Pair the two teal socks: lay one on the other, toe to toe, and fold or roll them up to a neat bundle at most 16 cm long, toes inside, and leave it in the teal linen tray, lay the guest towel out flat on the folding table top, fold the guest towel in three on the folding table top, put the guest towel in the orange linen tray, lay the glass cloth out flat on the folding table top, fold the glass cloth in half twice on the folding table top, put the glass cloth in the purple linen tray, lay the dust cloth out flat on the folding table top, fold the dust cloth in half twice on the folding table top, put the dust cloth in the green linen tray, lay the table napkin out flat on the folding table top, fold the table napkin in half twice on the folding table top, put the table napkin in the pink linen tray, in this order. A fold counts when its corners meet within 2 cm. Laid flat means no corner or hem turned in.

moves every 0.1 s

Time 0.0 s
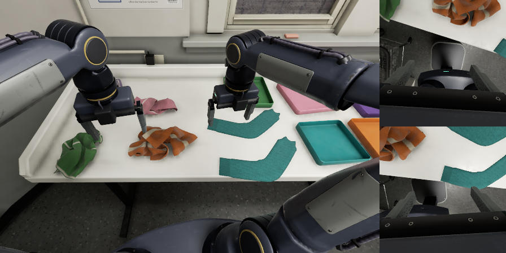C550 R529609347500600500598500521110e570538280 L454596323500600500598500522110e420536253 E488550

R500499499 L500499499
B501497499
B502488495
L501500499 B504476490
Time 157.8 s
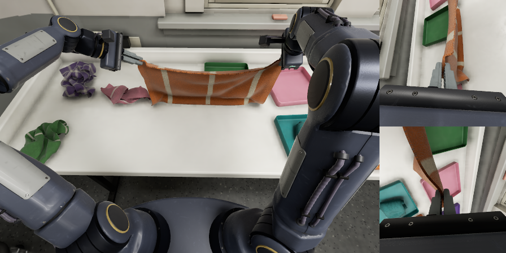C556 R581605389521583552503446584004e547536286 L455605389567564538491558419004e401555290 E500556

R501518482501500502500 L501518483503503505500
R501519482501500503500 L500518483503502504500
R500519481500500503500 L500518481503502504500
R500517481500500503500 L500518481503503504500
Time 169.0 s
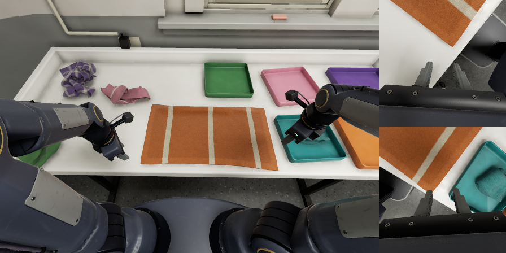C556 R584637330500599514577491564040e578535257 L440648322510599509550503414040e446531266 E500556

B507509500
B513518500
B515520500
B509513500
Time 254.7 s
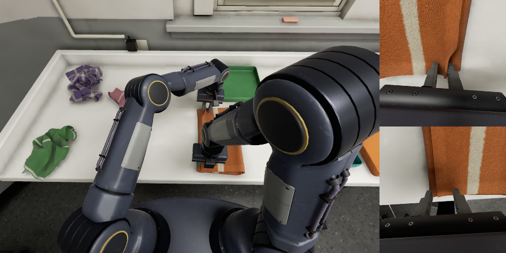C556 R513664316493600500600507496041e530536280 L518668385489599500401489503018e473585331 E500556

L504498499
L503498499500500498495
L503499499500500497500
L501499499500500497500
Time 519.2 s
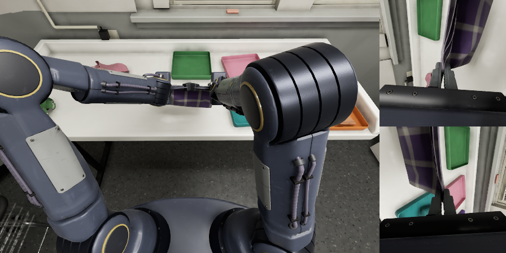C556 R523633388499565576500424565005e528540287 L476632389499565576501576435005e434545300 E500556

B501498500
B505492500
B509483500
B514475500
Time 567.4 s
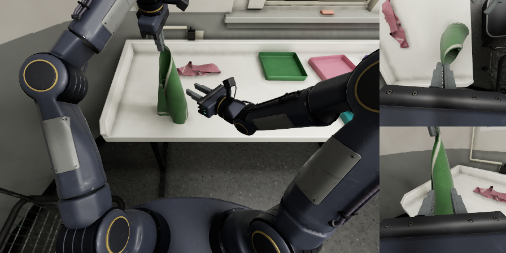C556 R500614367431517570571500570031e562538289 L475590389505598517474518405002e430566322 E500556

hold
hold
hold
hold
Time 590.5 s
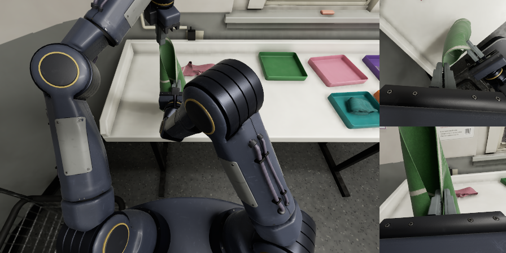C556 R486623386500507600600500500006e511551296 L475585389484597520559526424002e442559319 E500556

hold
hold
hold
R501504498
R501510497499500501500
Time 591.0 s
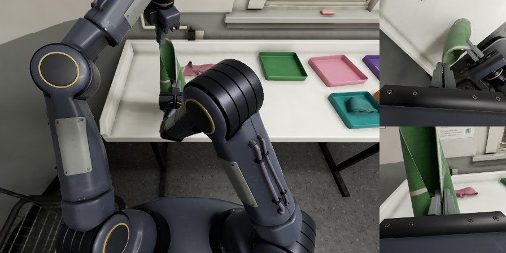C556 R486624385500507600600500500006e511552296 L475585389484597520559526424002e442559319 E500556

R502517495498500501500
R502520495498500500500
R502523495
R501523495498500500500
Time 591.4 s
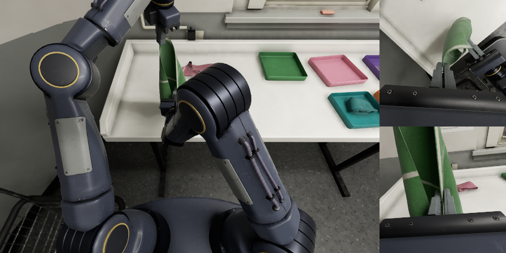C556 R487632384500509600600500500006e508556299 L475585389484597520559526424002e442559319 E500556

R501522494
R501522494498500500500
R501522495498500500500
R500522495
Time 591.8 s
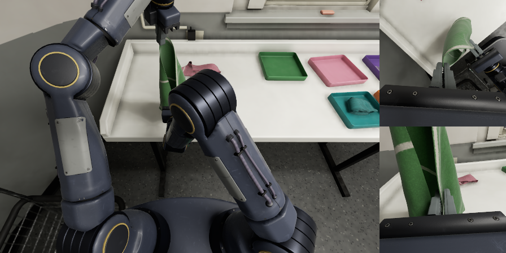C556 R487642382500513599600500500006e504561302 L475585389484597520559526424002e442559319 E500556

R500518496499500500500
R501512496
R501506498
hold
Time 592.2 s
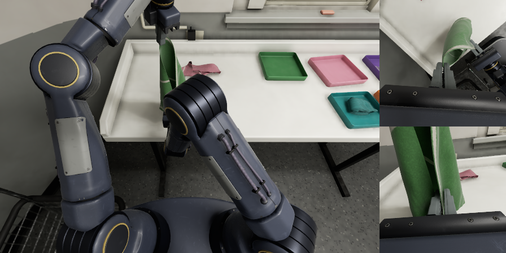C556 R487648381500513599600500500006e502565304 L475585389484597520559526424002e442559319 E500556

hold
hold
hold
hold
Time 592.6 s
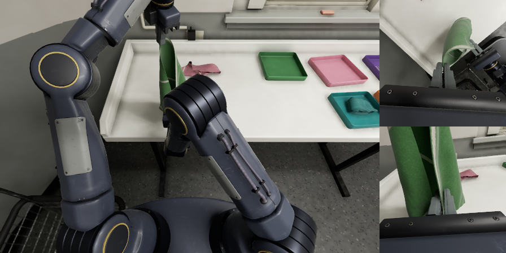C556 R487648381500513599600500500006e502565304 L475585389484597520559526424002e442559319 E500556

hold
hold
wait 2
R501501496499500500500
R501504494498500500500
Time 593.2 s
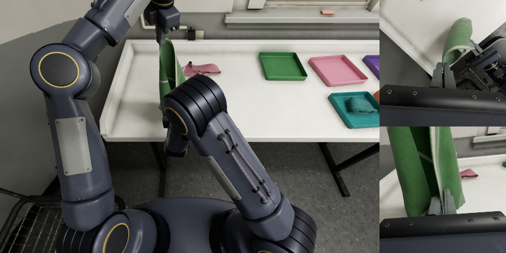C556 R487648381500514599600500500006e502565304 L475585389484597520559526424002e442559319 E500556

R500507492497499500500
R500510491496499500500
R501511490496500500500
R501510490496500500500
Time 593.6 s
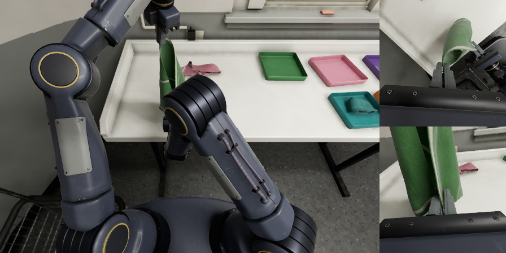C556 R487652377500520598600500500006e501565304 L475585389484597520559526424002e442559319 E500556

R500510490496500500500
R501510490497500501500
R501508492497500500500
R501505494498500500500
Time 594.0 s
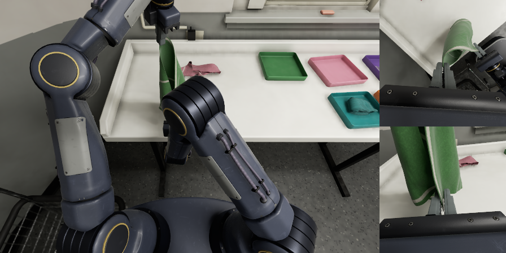C556 R487656374499524597600501500006e501566304 L475585389484597520559526424002e442559319 E500556

R501502497
R501501498
hold
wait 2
R500499497
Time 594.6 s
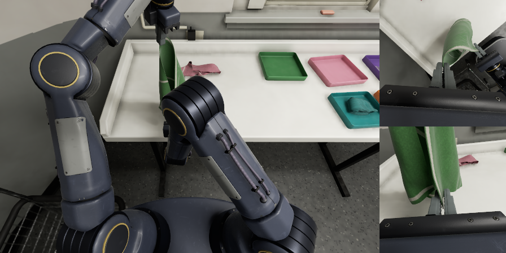C556 R487657373499525597600501500006e501566304 L475585389484597520559526424002e442559319 E500556

R500499495500501500497
R501500495
R501500496
R501500497
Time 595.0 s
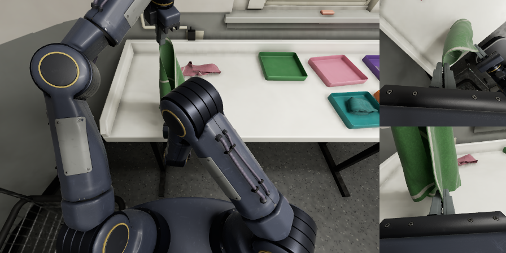C556 R487657372500525597600501500002e500566304 L475585389484597520559526424002e442559319 E500556

hold
hold
R500499499500500500497
hold
hold
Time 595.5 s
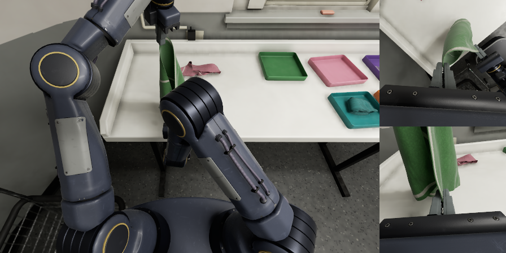C556 R487657372500525597600501500002e500566304 L475585389484597520559526424002e442559319 E500556

R501499499
hold
hold
hold
R506497500500499496500 L499499500502503501500
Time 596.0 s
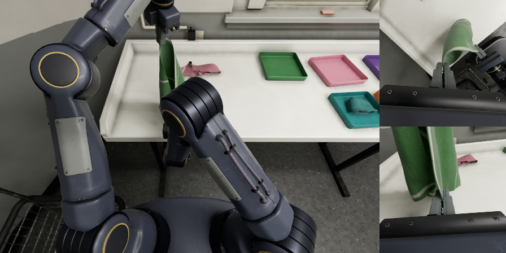C556 R487657372500525597600501500002e500566304 L475585389484597520559526424002e442559319 E500556

R511495502500497492500 L496500501504506502500
R517492505499496489500 L494500502507510504500
R522490507498496486500 L493501502509513505500
R524488509498496484500 L493501503509514505500
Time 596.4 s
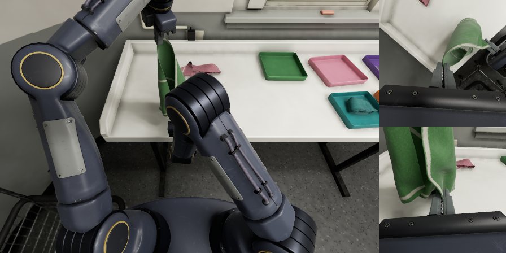C556 R493654374499526597599486504002e503562303 L473585390483593531547535419002e435557316 E500556

R524487509498495484500 L493501504509513505500
R524485511498495484500 L493502506509513504500
R524483512497495484500 L494503506509512503500
R523481513497495483500 L494503507509512502500
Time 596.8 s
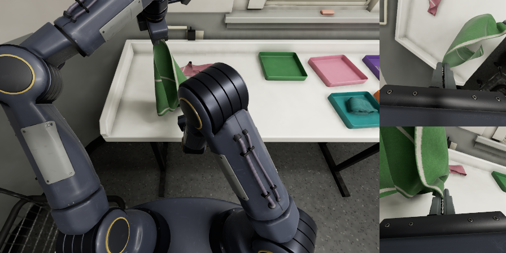C556 R503648379499529596592464512002e510556301 L470587393484588545530548418002e427555311 E500556

R523479514497495483500 L494503507509512502500
R523478515498495483500 L494503508509512503500
R523477516498495484500 L495503509509512503500e482503494
R522477517497494484500 L496503510508510501500
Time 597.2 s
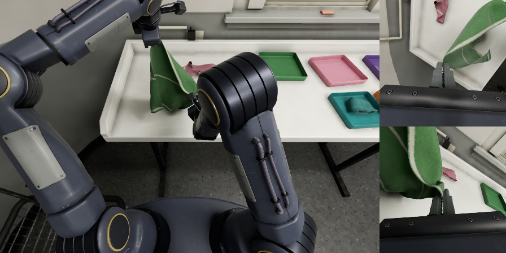C556 R511641385499533594581445519002e517549298 L468588396489582557516558420002e419555307 E500556

R522476519497493484500 L496504511508509500500
R521476520497493484500 L497503512508508500500
R521475521497494484500 L497503512507508501500
R521472522497494484500 L497503514507508501500
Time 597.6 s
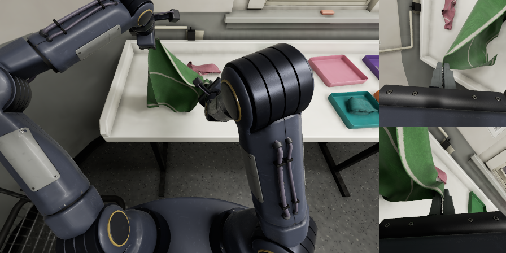C556 R520632393498537593564429529002e524544294 L466590401496575566505567426002e414556305 E500556

R521471523497494484500 L497503516507508500500
R519471523498493484500 L498503517508507500500
R517471523498493484500 L498503517508507500500
R515472523497493485500 L498504517507507500500
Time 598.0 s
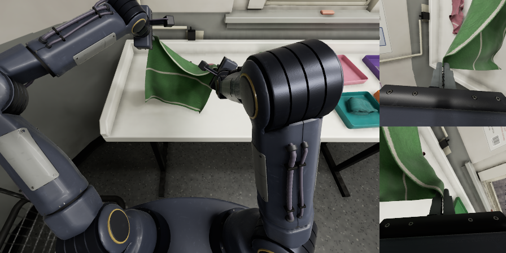C556 R528620403499541591543418538002e529542293 L464592408503567574497574433002e411559306 E500556

R513471524497493486500 L498504518507506499500
R513470525497493486500 L498504519508506499500e493514508
R513469526497493486500 L499504520508506499500e493515510
R511469527496494487500 L499503521508505499500e495515511
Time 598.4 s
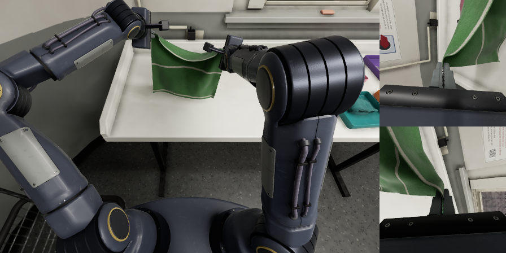C556 R533608414499546589521413545002e535541295 L463593416511560580492580441002e408564309 E500556

R509470526496494488500 L500503521508505499500
R507474522497495490500 L500503518507504499500
R506481514499496493500 L500502512505503499500
R503490506500497496500 L500500505
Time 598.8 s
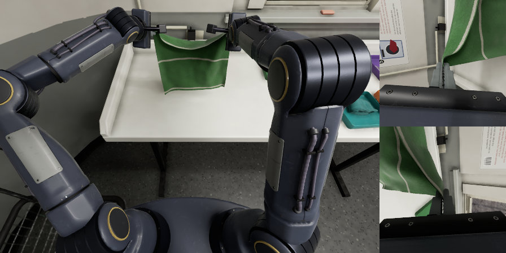C556 R537597424500550586503414550002e540543299 L463595425517551584490586450002e407569312 E500556

hold
hold
hold
R500499499
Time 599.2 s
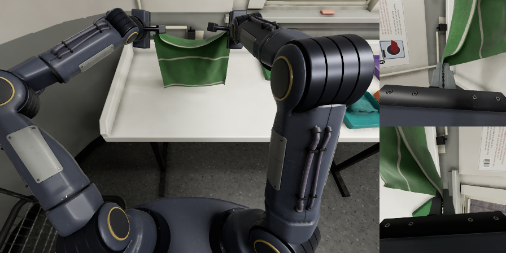C556 R537596425499550586500414550002e541543299 L463596426518550585490586451002e406569312 E500556

hold
hold
hold
hold
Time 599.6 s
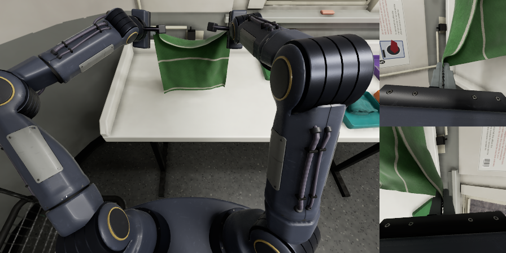C556 R537596425499550586500414550002e541543299 L463596426518550585490586451002e406569312 E500556

hold
hold
hold
hold
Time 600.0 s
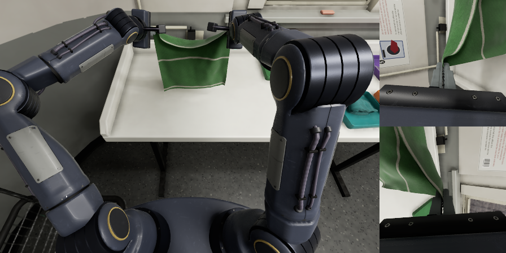C556 R537596425499550586500414550002e541543299 L463596426518550585490586451002e406569312 E500556

hold
hold
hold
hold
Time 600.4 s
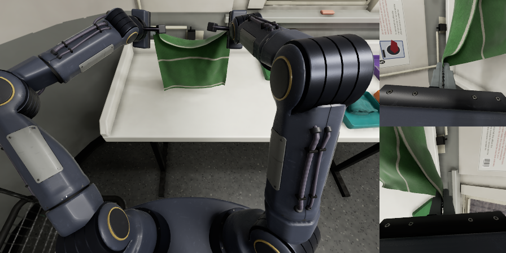C556 R537596425499550586500414550002e541543299 L463596426518550585490586451002e406569312 E500556

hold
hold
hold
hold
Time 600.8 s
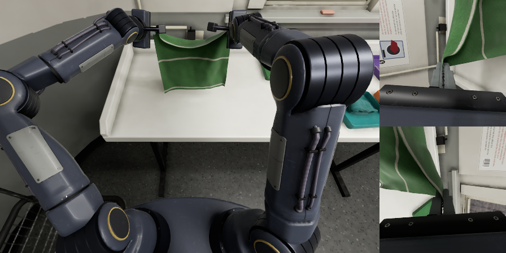C556 R537596425499550586500414550002e541543299 L463596426518550585490586451002e406569312 E500556

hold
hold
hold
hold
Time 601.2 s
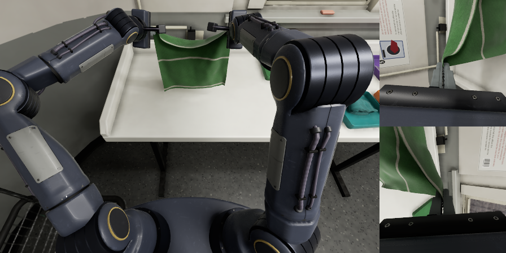C556 R537596425499550586500414550002e541543299 L463596426518550585490586451002e406569312 E500556

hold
R501500505 L500500506501501500500
R502501513501500500500 L500500513
R503503522502500500500 L500501521502502499500
